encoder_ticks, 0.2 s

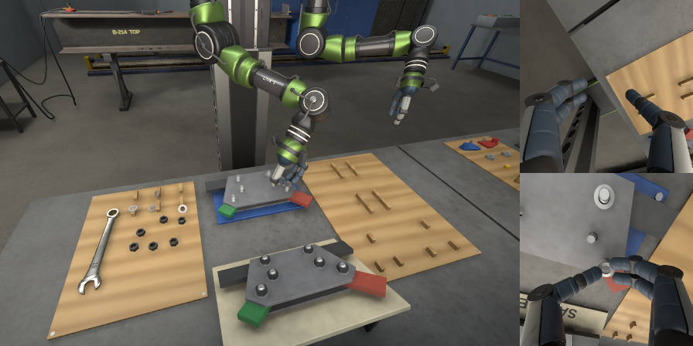R joints -38 15 66 -39 -91 -74, 481 3 60, 0 0 -100, -43 90 0, 11, tips 0 -14 130, 12 12 131, -12 15 132. L joints 52 -6 108 40 -97 101, 349 452 164, -1 0 -100, 83 -56 0, 55, tips 0 37 146, 12 -35 146, -12 -36 146. Torso joints 843. Base. Camera 969 -243 537, -74 24 -63, 28 96 4
1618,2221,2794,1608,1017,1201,11,0,-14,130,12,12,131,-12,15,132,2642,1983,3278,2505,939,3193,55,0,37,146,12,-35,146,-12,-36,146,843,0,0,2048

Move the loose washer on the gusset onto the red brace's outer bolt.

1618,2225,2775,1608,1028,1210,0,0,-6,125,12,6,127,-12,7,128,2642,1983,3278,2505,940,3193,55,0,37,146,12,-35,146,-12,-36,146,843,0,0,2048
